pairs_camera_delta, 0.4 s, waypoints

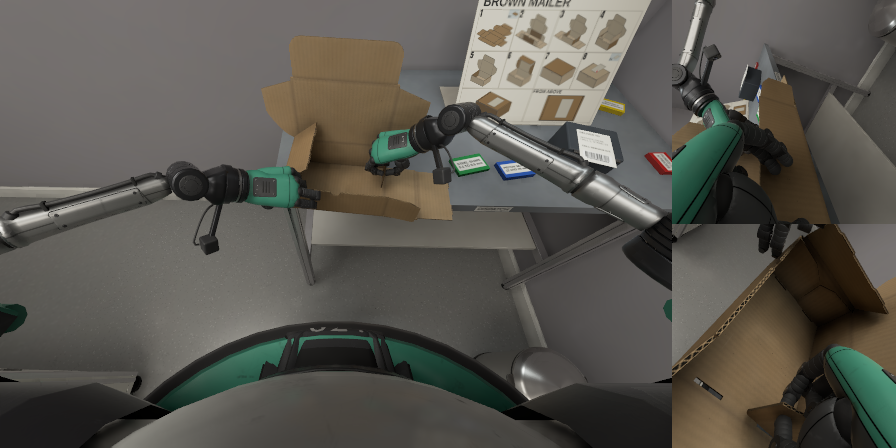R 113 -124 626, 2 29 96, -99 -12 6, 0, tips 17 35 106, 20 49 107, 7 45 59, -10 43 56, -22 42 51. L -84 -50 556, 23 1 97, -97 0 23, 51, tips 15 -14 124, 24 -80 126, 6 -80 125, -9 -40 66, -21 -39 60. Base. Head 0 57. Camera 516, 0 -50 -87

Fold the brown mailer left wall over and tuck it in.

R: position x=+2 y=+10 z=+14 rotation rx=-1.6 ry=-0.3 rz=+0.1 thumb thumb_x=+4 thumb_y=+20 thumb_z=-13 index index_x=+4 index_y=-16 index_z=-13 middle middle_x=+0 middle_y=+0 middle_z=+4 ring ring_x=+0 ring_y=+0 ring_z=+0 little little_x=+0 little_y=+0 little_z=+0 | L: position x=-18 y=-8 z=-29 rotation rx=+0.2 ry=+4.5 rz=-3.3 grip=+21 thumb thumb_x=+0 thumb_y=+10 thumb_z=+0 index index_x=+0 index_y=-10 index_z=+0 middle middle_x=+0 middle_y=-12 middle_z=+0 ring ring_x=+0 ring_y=+0 ring_z=+0 little little_x=+0 little_y=+1 little_z=+0
